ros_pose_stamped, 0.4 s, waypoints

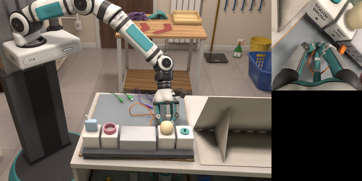R 776 218 887, 49 -37 -79, -77 -61 -19, 5, tips 0 -9 147, 12 -4 150, 4 5 146, -7 14 147, -15 -8 146. Base. Camera 1299 -414 1560, -64 56 -53, 67 75 0
pose: {position: {x: 0.7763, y: 0.2181, z: 0.8868}, orientation: {x: 0.838, y: -0.439, z: 0.321, w: 0.054}}
gripper: {position: 0.0049}
thumb: {thumb_x: 0.0000, thumb_y: -0.0094, thumb_z: 0.1468}
index: {index_x: 0.0120, index_y: -0.0040, index_z: 0.1496}
middle: {middle_x: 0.0035, middle_y: 0.0055, middle_z: 0.1458}
ring: {ring_x: -0.0067, ring_y: 0.0140, ring_z: 0.1472}
little: {little_x: -0.0151, little_y: -0.0077, little_z: 0.1461}
base: {forward: 0.0000, left: 0.0000, turn_left: 0.000}

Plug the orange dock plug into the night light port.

pose: {position: {x: 0.7754, y: 0.2181, z: 0.8845}, orientation: {x: 0.837, y: -0.439, z: 0.321, w: 0.054}}
gripper: {position: 0.0000}
thumb: {thumb_x: 0.0000, thumb_y: 0.0038, thumb_z: 0.1388}
index: {index_x: -0.0107, index_y: 0.0032, index_z: 0.1337}
middle: {middle_x: -0.0061, middle_y: -0.0084, middle_z: 0.1350}
ring: {ring_x: 0.0029, ring_y: -0.0039, ring_z: 0.1356}
little: {little_x: 0.0008, little_y: 0.0007, little_z: 0.1363}
